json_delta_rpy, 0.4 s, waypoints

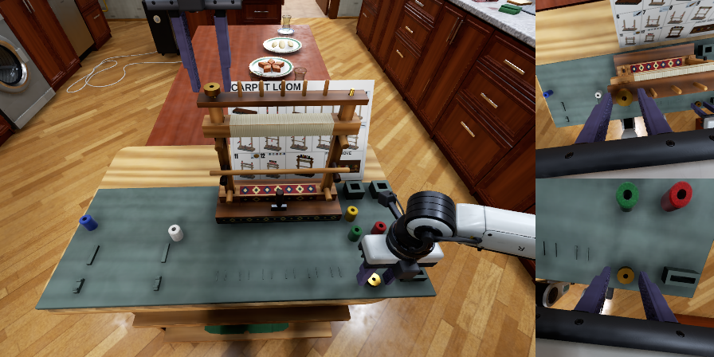R 351 -243 35, 0 0 -100, 3 -100 0, 50. L 573 101 389, 0 0 -100, 3 -100 0, 45. Base. Head 0 49. Camera 148 0 612, 66 0 -75, 0 -100 0

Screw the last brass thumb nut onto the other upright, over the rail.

{"right": {"position": {"x": 0.1, "y": -0.4, "z": -7.9}, "rotation": {"roll": 0.0, "pitch": -0.1, "yaw": 0.0}}, "left": {"position": {"x": -0.7, "y": 1.2, "z": -7.4}, "rotation": {"roll": -0.1, "pitch": 0.0, "yaw": 0.0}}}
